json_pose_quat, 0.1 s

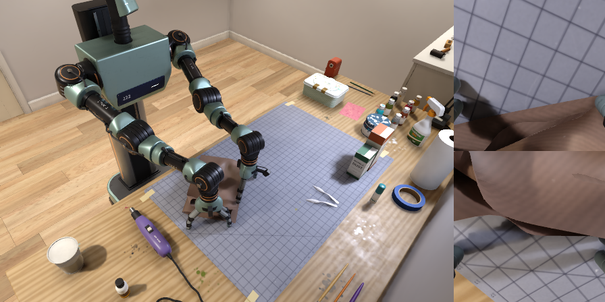R 695 -140 16, 4 -4 -100, 58 82 -1, 122, tips 0 -70 145, 12 70 146, -12 69 146. L 671 76 17, 0 1 -100, 34 -94 -1, 124, tips 0 70 146, 12 -70 147, -12 -70 147. Camera 1114 -515 916, -49 52 -70, 70 71 4
{"right": {"position": [0.695, -0.140, 0.016], "rotation": [0.025, 0.303, 0.953, -0.012], "gripper": 0.122, "thumb": [0.000, -0.070, 0.145], "index": [0.012, 0.070, 0.146], "middle": [-0.012, 0.069, 0.146]}, "left": {"position": [0.671, 0.076, 0.017], "rotation": [0.007, -0.985, -0.173, 0.000], "gripper": 0.124, "thumb": [0.000, 0.070, 0.146], "index": [0.012, -0.070, 0.147], "middle": [-0.012, -0.070, 0.147]}}

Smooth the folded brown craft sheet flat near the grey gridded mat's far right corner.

{"right": {"position": [0.693, -0.139, 0.012], "rotation": [0.021, 0.300, 0.954, -0.019], "thumb": [0.000, -0.071, 0.145], "index": [0.012, 0.070, 0.147]}, "left": {"position": [0.669, 0.080, 0.027], "rotation": [0.014, -0.985, -0.174, 0.002], "gripper": 0.122, "thumb": [0.000, 0.069, 0.146], "index": [0.012, -0.070, 0.146], "middle": [-0.012, -0.069, 0.147]}}
